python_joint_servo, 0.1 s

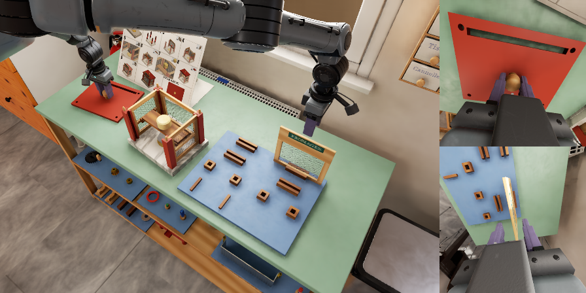R joints 72 49 -112 40 -57 17 -1, 505 -589 263, 0 0 -100, 100 -1 0, 41. L joints 29 25 -61 50 -45 -33 93, 418 259 38, 0 -1 -100, 13 -99 1, 31. Torso joints 784. Base. Camera -177 -714 978, 52 34 -79, 55 -84 0
right.servo_j([1.264, 0.857, -1.948, 0.702, -1.000, 0.304, -0.010])
right.gripper.move(0.041)
left.servo_j([0.498, 0.443, -1.060, 0.864, -0.791, -0.568, 1.623])
left.gripper.move(0.031)
torso.move(0.784)
base.move(0.000, 0.000, 0.000)

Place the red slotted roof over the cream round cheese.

right.servo_j([1.266, 0.859, -1.947, 0.705, -1.001, 0.302, -0.009])
left.servo_j([0.574, 0.459, -1.243, 0.868, -0.791, -0.476, 1.756])
left.gripper.move(0.000)
